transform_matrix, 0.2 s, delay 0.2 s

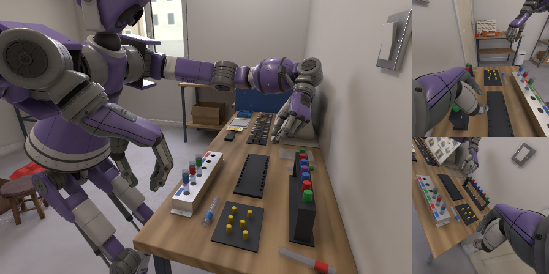R 376 -286 984, 0 0 -100, 87 50 0, 19, tips 15 30 125, 21 64 125, 4 64 125, -12 64 122. L 582 83 948, -48 -14 -86, -30 95 2, 15, tips 15 -26 125, 15 -68 126, 7 -43 74, -10 -40 66. Base. Camera 588 -564 1190, -31 88 -37, 95 32 -2
right matrix: -0.498 0.867 0.005 0.376 0.867 0.498 0.001 -0.286 -0.002 0.005 -1.000 0.984; gripper: 0.019; thumb: 0.015 0.030 0.125; index: 0.021 0.064 0.125; middle: 0.004 0.064 0.125; ring: -0.012 0.064 0.122
left matrix: -0.822 -0.298 -0.484 0.582 -0.266 0.954 -0.136 0.083 0.503 0.017 -0.864 0.948; gripper: 0.015; thumb: 0.015 -0.026 0.125; index: 0.015 -0.068 0.126; middle: 0.007 -0.043 0.074; ring: -0.010 -0.040 0.066
base: 0.000 0.000 0.000

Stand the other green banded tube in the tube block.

right matrix: -0.498 0.867 0.004 0.376 0.867 0.498 0.001 -0.286 -0.001 0.004 -1.000 0.984; thumb: 0.015 0.029 0.125
left matrix: -0.920 -0.329 -0.215 0.634 -0.322 0.944 -0.067 0.135 0.225 0.008 -0.974 0.914; gripper: 0.014; index: 0.015 -0.067 0.126
